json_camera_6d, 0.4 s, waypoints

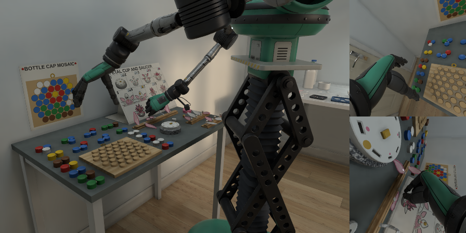R -125 -13 1359, -48 45 75, -71 30 -64, 0, tips 15 40 125, 16 54 126, 7 43 75, -10 40 66, -21 39 60. L -251 -47 844, 0 95 32, 99 -3 11, 96, tips 15 12 123, 21 -106 124, 4 -106 125, -13 -107 122, -28 -104 102. Base. Camera 476, 1 -95 -32
{"right": {"position": [-0.125, -0.013, 1.359], "rotation": [0.518, 0.837, -0.176, -0.709, 0.304, -0.636], "gripper": 0.000, "thumb": [0.015, 0.040, 0.125], "index": [0.016, 0.054, 0.126], "middle": [0.007, 0.043, 0.075], "ring": [-0.010, 0.040, 0.066], "little": [-0.021, 0.039, 0.060]}, "left": {"position": [-0.251, -0.047, 0.844], "rotation": [-0.112, -0.322, 0.940, 0.994, -0.032, 0.108], "gripper": 0.096, "thumb": [0.015, 0.012, 0.123], "index": [0.021, -0.106, 0.124], "middle": [0.004, -0.106, 0.125], "ring": [-0.013, -0.107, 0.122], "little": [-0.028, -0.104, 0.102]}, "base": [0.000, 0.000, 0.000]}

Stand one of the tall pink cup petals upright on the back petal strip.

{"right": {"position": [-0.119, -0.025, 1.341], "rotation": [0.526, 0.832, -0.178, -0.697, 0.301, -0.650], "gripper": 0.000, "thumb": [0.015, 0.034, 0.124], "index": [0.016, 0.059, 0.125], "middle": [0.007, 0.043, 0.075], "ring": [-0.010, 0.040, 0.066], "little": [-0.021, 0.039, 0.059]}, "left": {"position": [-0.251, -0.047, 0.844], "rotation": [-0.112, -0.322, 0.940, 0.994, -0.032, 0.108], "gripper": 0.096, "thumb": [0.015, 0.012, 0.123], "index": [0.021, -0.106, 0.124], "middle": [0.004, -0.106, 0.125], "ring": [-0.013, -0.107, 0.122], "little": [-0.028, -0.104, 0.102]}, "base": [0.000, 0.000, 0.000]}
